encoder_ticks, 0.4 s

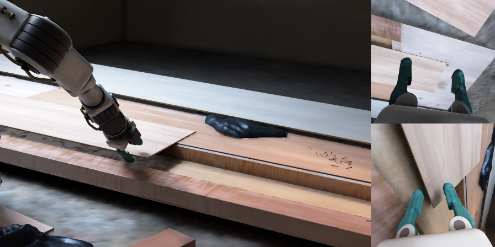R joints 95 104 53 99 26 -19 -39, 456 -394 104, 70 -1 -71, 71 -1 70, 36. L joints 26 22 -5 121 2 38 -32, 358 355 327, 0 0 -100, 0 100 0, 72. Torso joints 55. Camera -808 -1166 607, 86 43 -28, 46 -89 5
3125,3236,2649,3180,2343,1836,1607,36,2346,2293,1996,3424,2076,2478,1679,72,55

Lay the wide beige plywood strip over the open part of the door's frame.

3104,3262,2650,3140,2332,1843,1609,36,2346,2293,1996,3424,2076,2478,1679,72,55
